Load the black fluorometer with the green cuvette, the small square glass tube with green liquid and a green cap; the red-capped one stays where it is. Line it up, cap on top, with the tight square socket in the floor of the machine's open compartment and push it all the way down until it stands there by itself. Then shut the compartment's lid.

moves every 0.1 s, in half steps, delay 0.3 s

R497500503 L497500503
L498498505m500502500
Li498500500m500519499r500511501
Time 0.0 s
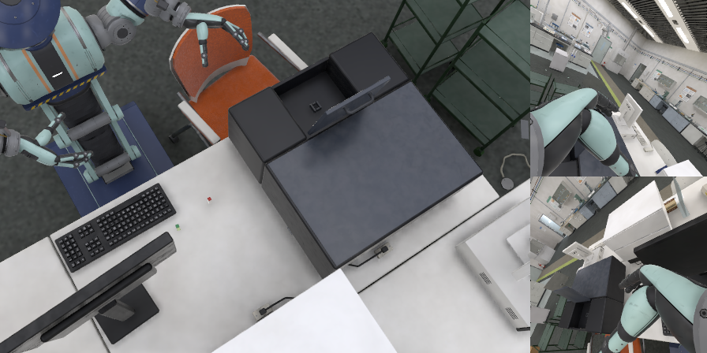C571 R390810388566537565550543425096t515488623i521606624m504606625r487607622e310849351 L496795437544539419411508456096t515512623i521394624m504394625r487393622e462801547

Li496500500m500544485r500542494
Li495500500m502555462r502563467
Lm502540457r503550448
Li498500500m502517470r502522457
Lr501502478
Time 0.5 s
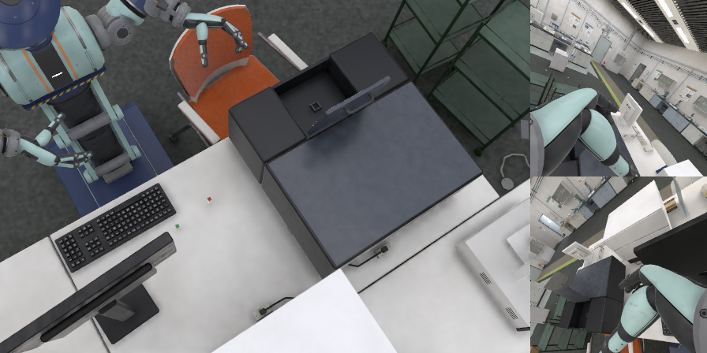C571 R390810388566537565550543425096t515488623i521606624m504606625r487607622e309849351 L496795437544539419411508455085t515512623i518395624m504429617r487424620e462801547

Lm500501494r500500492
Li499500500m500500495r500500496
L503508503500502500500t500497501i500504501
L512526502499504503500t500493502i500507502
L523548499499508507500t500490501i500509501
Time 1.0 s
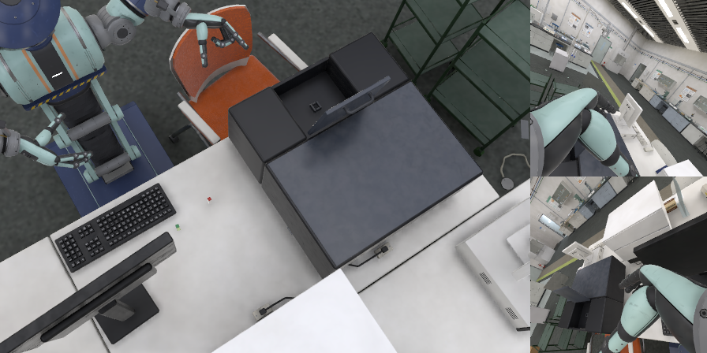C571 R390810388566537565550543425096t515488623i521606624m504606625r487607622e309849351 L496795437544539419411508455072t515512623i515395624m506457577r490460567e462801547

L534566498497512508500t500489500i500510500
L540584498498516510500t500490500i500510500
L544598501497516512500t500490500i500510500
L535588500498512512500t500490500i500510500
R499498503 L518564497499510507500t500489500i500511500
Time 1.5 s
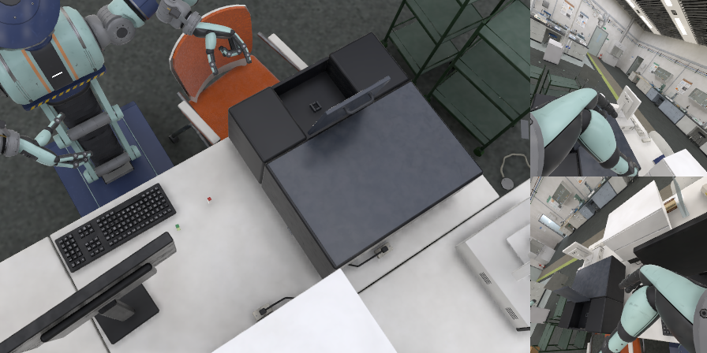C571 R390810388566537565550543425096t515488623i521606624m504606625r487607622e309849351 L501807435536540415407503462053t515500624i515408625m506457574r490460566e469813547

L509548496498508505500t500490500i500511500
L506546498498508505500t500490500i500511500
L504544500500510504500t500491500i500505500
L509564492499512507500t500493500i500505500
L517590479496516511500t500498499i500506499r500500499e482584484
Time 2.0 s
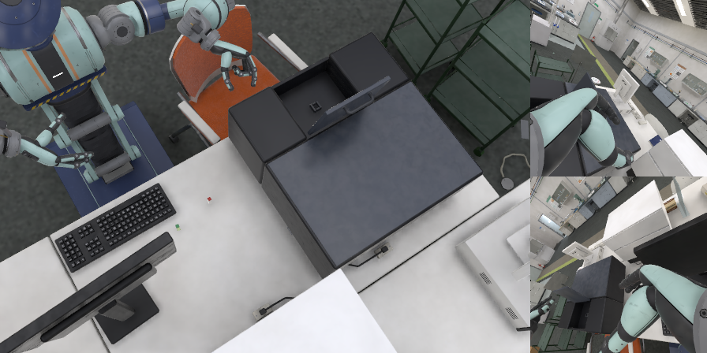C571 R390810387566537565550543425096t515488623i521606624m504606625r487607622e309849351 L507826431523540411404495473029t515484625i515424626m506457574r490460566e483853535

L514606472497520512500t500501500i500501500r500499500e473588488
L507608471497520514500t500499500i500501500r500499500e469580489
L497602467499518513500t500495499i500504499r500500499e476558489
L489596464502514510500t500499500i499500500r500501500e484538487
L480594463509504505500t499500500
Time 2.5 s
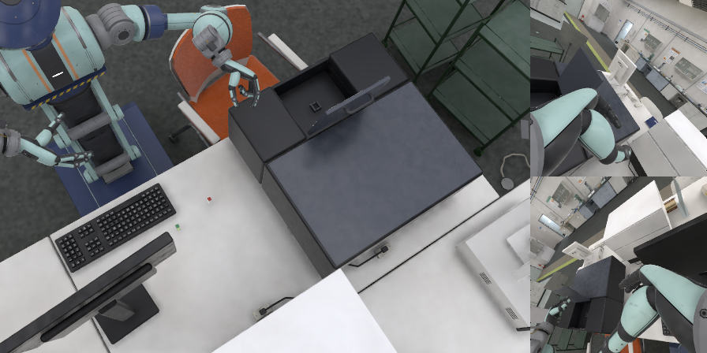C571 R390810388566537565550543425096t515488623i521606624m504606625r487607622e309849351 L509852424503540408402484489020t515478624i515430625m506457574r490459566e476883530

L471592462516496502500t500501501r500500501
L462590462517494499500
L455588461519492498500
L449586463519492498500
L446578465517494499500
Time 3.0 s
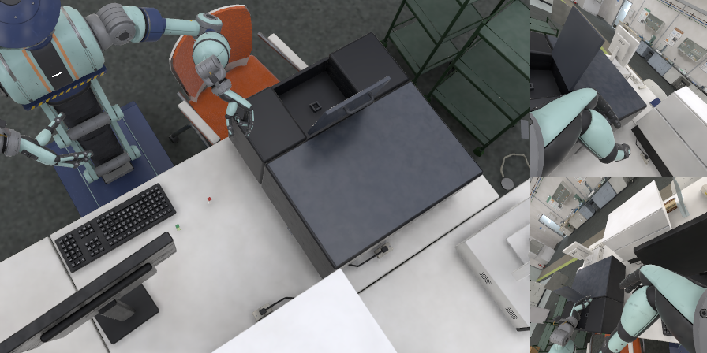C571 R390810388566537565550543425096t515488623i521606624m504606625r487607622e309849351 L504876414498547412402480492018t515476625i515430625m506457574r490460566e472890529

L437576464518494501500e488544422
L428570464517494499500e483546416
L423568463517494499500e473548412
L422570462517494499500e466548410
L424572459517494499500e460544413
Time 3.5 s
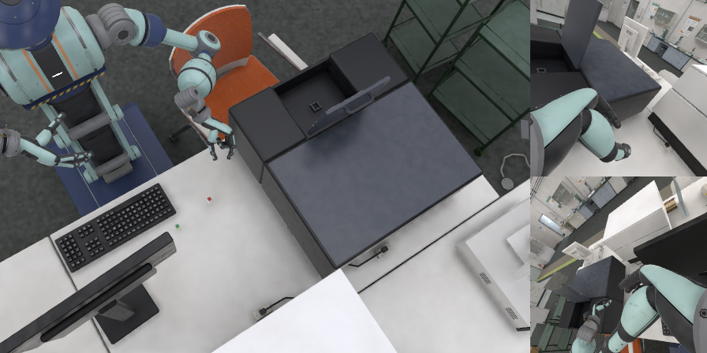C571 R390810388566537565550543425096t515488623i521606624m504606625r487607622e309849351 L489900404504562421403483482017t515476625i515430625m506457574r490460566e470899516

L424574459517494499500e455542415
L424568461517494499500e452536418
L425568463517494499500e451530421
L428572464515494500500e449526426
L428582464517494499500e442524431
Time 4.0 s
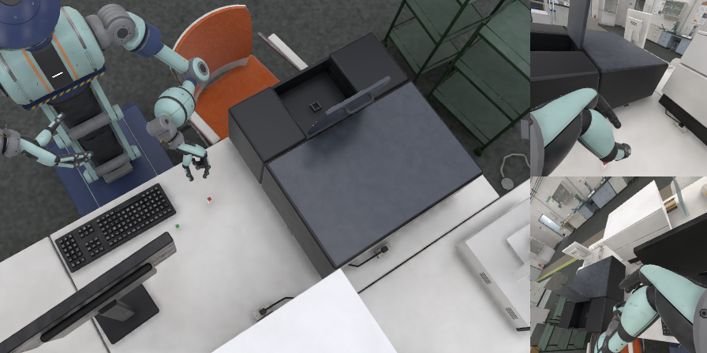C571 R390810388566537565550543425096t515488623i521606624m504606625r487607622e309849351 L467922393510574434404489473017t515476625i515430625m506457574r490460566e457913493

L433586466517494499500e442520436
L438588468517494499500e443514439
L446590475517492499500e444512446
L451588482515492500500e456504449
L458586490515494500500e464500457
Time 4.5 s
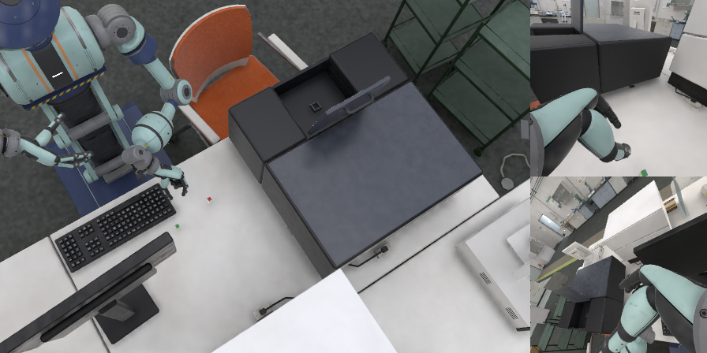C571 R390810388566537565550543425096t515488623i521606624m504606625r487607622e309849351 L450943384514583446406494466017t515476625i515430625m506457574r490460566e445919480

L468576496513496501500e465502465
L478558501509498501500
L486542502506498499500
L492522501
hold
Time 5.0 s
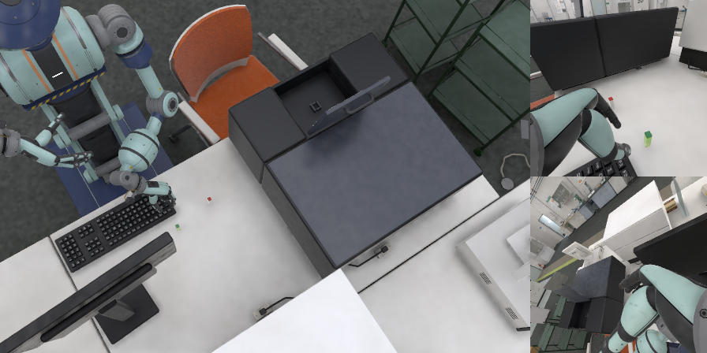C571 R390810388566537565550543425096t515488623i521606624m504606625r487607622e309849351 L439966381518590459408500460017t515476625i515430625m506457574r490460566e433922471

hold
hold
hold
hold
L500496504
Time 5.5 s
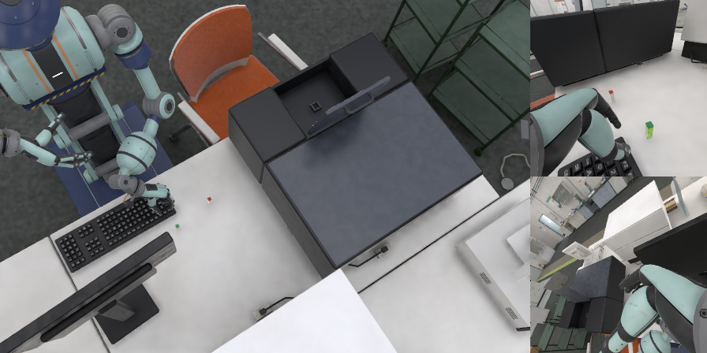C571 R390810388566537565550543425096t515488623i521606624m504606625r487607622e310849351 L438971381518590461408501460017t515476625i515430625m506457574r490460566e430922470

hold
hold
L510502493
L522508486
L534516477
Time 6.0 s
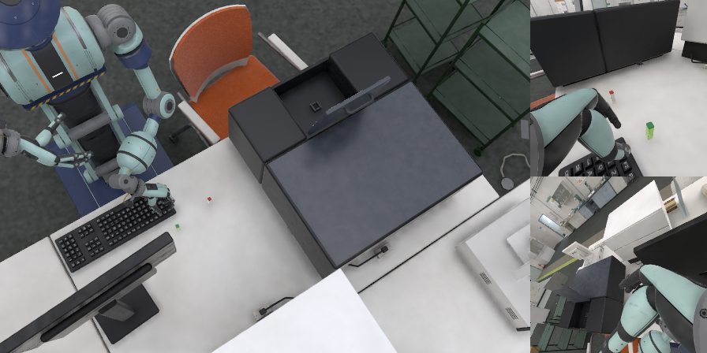C571 R390810388566537565550543425096t515488623i521606624m504606625r487607622e310849351 L438971382518590461408501460017t515476625i515430625m506457574r490460566e430922470

L538520471500502500500
L529522470
L518524475
L512520477
L509514481
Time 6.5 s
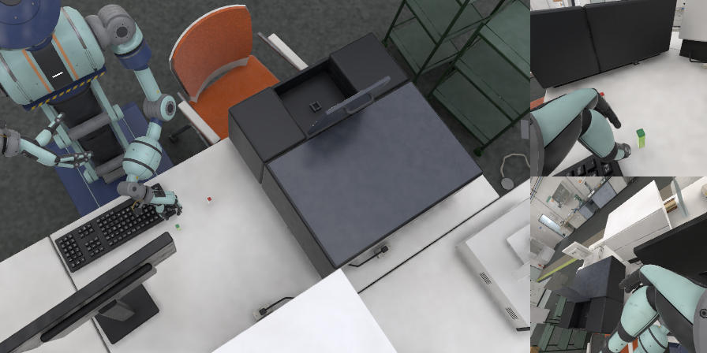C571 R390810388566537565550543425096t515488623i521606624m504606625r487607622e310849351 L446976375518591462408501460017t515476625i515430625m506457574r490460566e431920465

L507510482
L506508484
L503502492
Le503484477
hold
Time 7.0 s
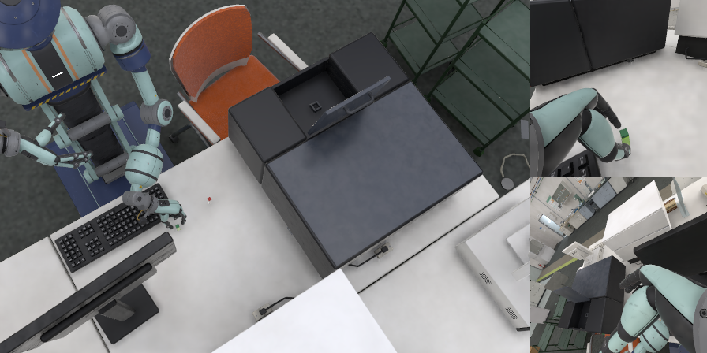C571 R390810388566537565550543425096t515488623i521606624m504606625r487607622e310849351 L449980369518591461408501460017t515476625i515430625m506457574r490460566e429918460

Lt500496500i500502500
Lt500493500i500505500
Li500505500
L499498503t500494500i501506500
Lt500494500i501506500
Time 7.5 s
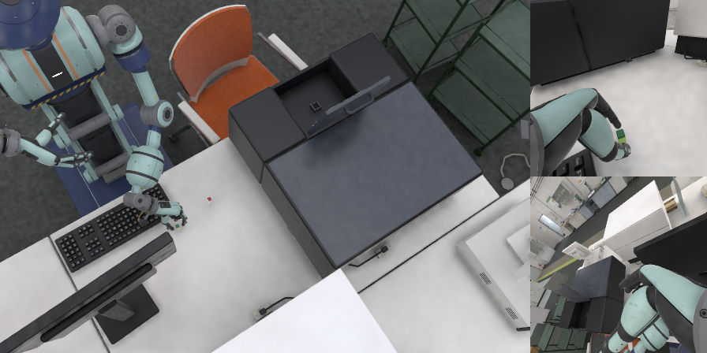C571 R390810388566537565550543425096t515488623i521606624m504606625r487607622e309849351 L450981368518590461408501460015t515474625i515431625m506457574r490460566e430917458

Lt500494500i501506500
Lt500494500i500506500
Lt500498500i500502500
Lt500494498i500506498m500500499r500500499
Lt501488495i502511495m500500497r500500497
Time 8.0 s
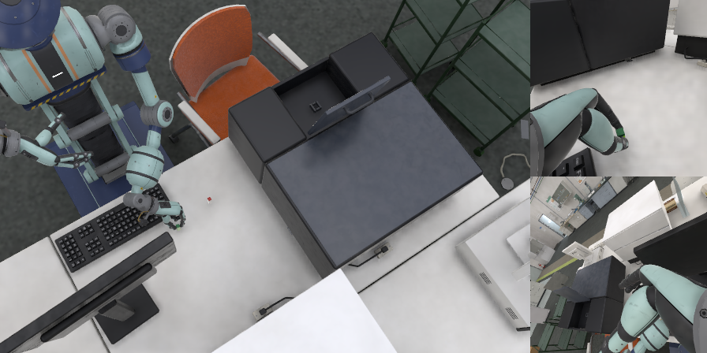C571 R390810388566537565550543425096t515488623i521606624m504606625r487607622e309849351 L450981368518590461408501460002t515465625i516440626m506457574r490460566e429917458

Lt501484494i502514494
Lm500500497r500500497
L499494503m500500497r500500497
L499482503m500500497
L498470501m500500497r500500497
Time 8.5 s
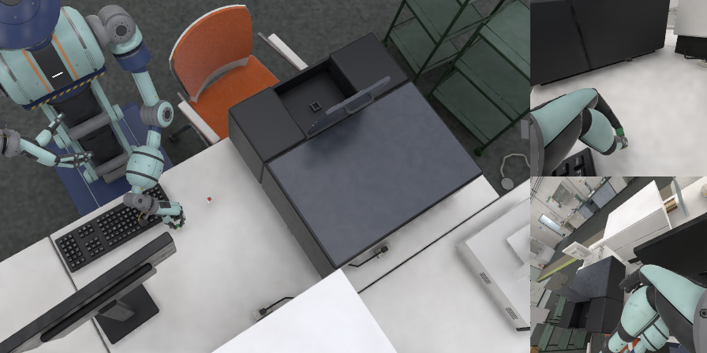C571 R390810388566537565550543425096t515488623i521606624m504606625r487607622e309849351 L450981368518590461408501460000t515463624i516441625m506456572r490460564e429917458

L498458501
L500450500m500500497r500499497
L501452502
L502460504t502485495m500500497r500499498
L500478504
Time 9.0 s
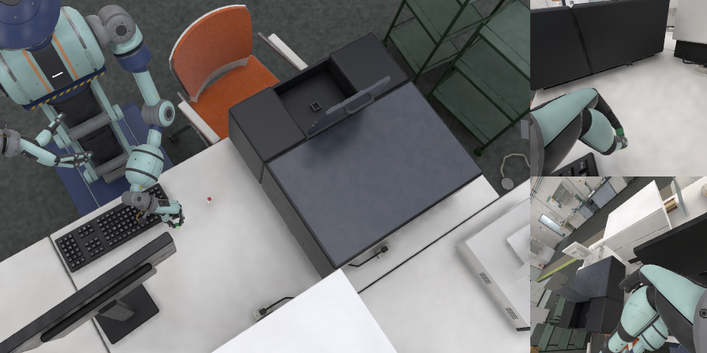C571 R390810388566537565550543425096t515488623i521606624m504606625r487607622e309849351 L449974368518590461408501461000t515463624i516441625m506456568r490460559e431917459

L499492503m500499498r500499498
hold
hold
L506482508
L514464518
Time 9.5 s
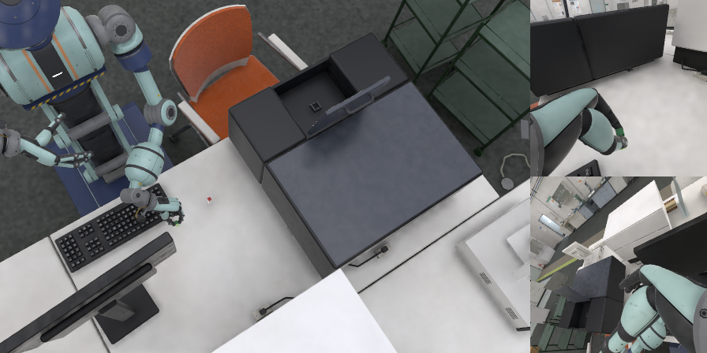C571 R390810388566537565550543425096t515488623i521606624m504606625r487607622e309849351 L450967368518590461408501460000t515463624i516441625m506455564r490458556e433916459

L523444527500498500500
L530426535e540486507
L539416540500498500500e550480509
L545412544500496500500e548480510
L545408544500496500500e544478507
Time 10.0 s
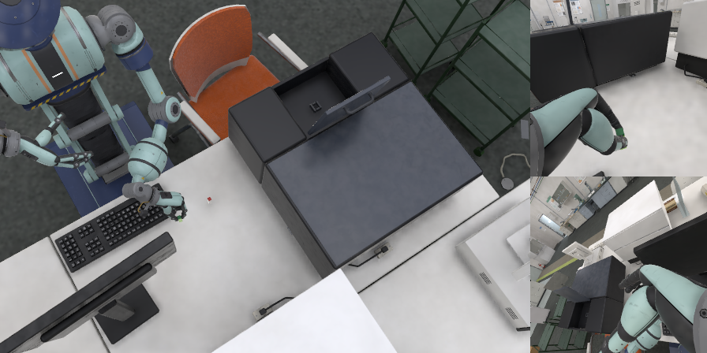C571 R390810388566537565550543425096t515488623i521606624m504606625r487607622e309849351 L455956373518590461408501460000t515463624i516441625m506455564r490458556e439916463

L539408540e523486503
L533418536500498500500e468516496
L528434536e431534491
L527444538502496499500e433530485
L539440546e449516483
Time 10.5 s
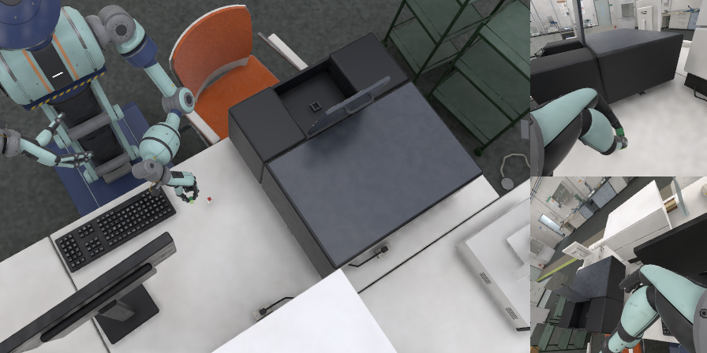C571 R390810388566537565550543425096t515488623i521606624m504606625r487607622e310849351 L465934382518590461409500458000t515463624i516441625m506455564r490458556e448913468

L553436558499496498500e462508484
L562438567499496498500e480502485
L564442568501496497500e497496484
L567446569501496497500e511490484
L569448568500496500500e520486487
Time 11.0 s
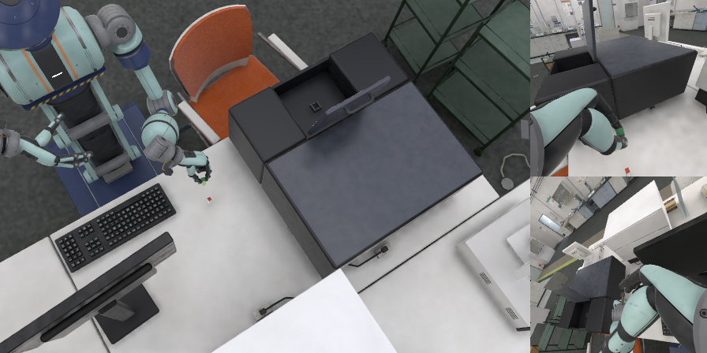C571 R390810388566537565550543425096t515488623i521606624m504606625r487607622e309849351 L477917395519590461410500456000t515463624i516441625m506455564r490458556e433920468

L570458572500496500500e530486500
L571468578e541488515
L574474581499496498500e545488524
L576478581
L577482582500496500500e536486517
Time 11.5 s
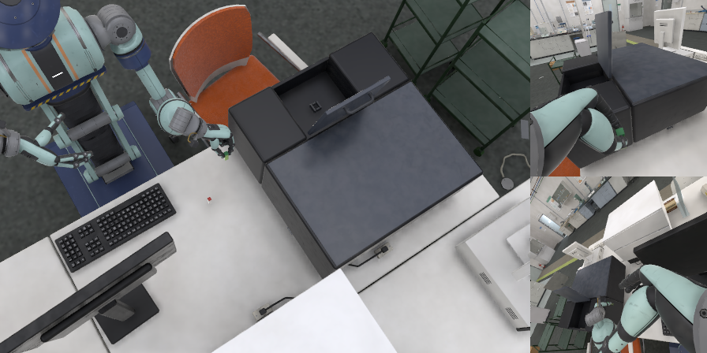C571 R390810388566537565550543425096t515488623i521606624m504606625r487607622e310849351 L496904414520590462412500453000t515463624i516441625m506455564r490458556e436919468

L576490581500496500500
L576494581499496498500
L575498583
L574502581500496500500
L574506577e535484531
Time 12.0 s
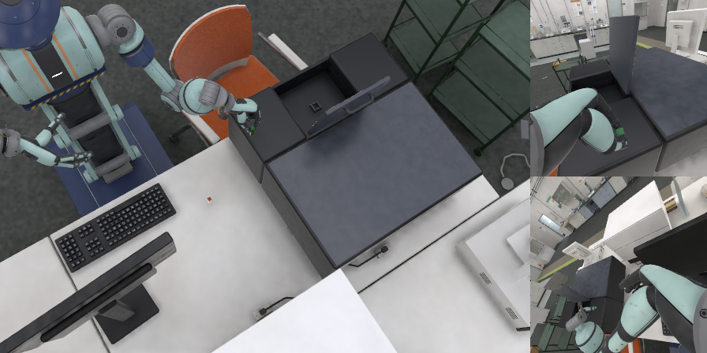C571 R390810388566537565550543425096t515488623i521606624m504606625r487607622e309849351 L518900436521590463413500451000t515463624i516441625m506455564r490458556e446917477

L574506577500496500500e536482533
L575504579
L576500581499496498500
L576496581
L576506581499496498500
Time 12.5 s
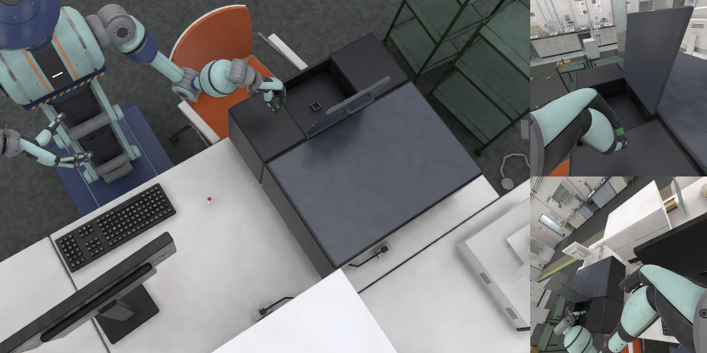C571 R390810388566537565550543425096t515488623i521606624m504606625r487607622e309849351 L540901457522590463415499448000t515463624i516441625m506455564r490458556e455914488

L574524581
L563548571502496499500
L552566556
L536576539e496504515
L524578525
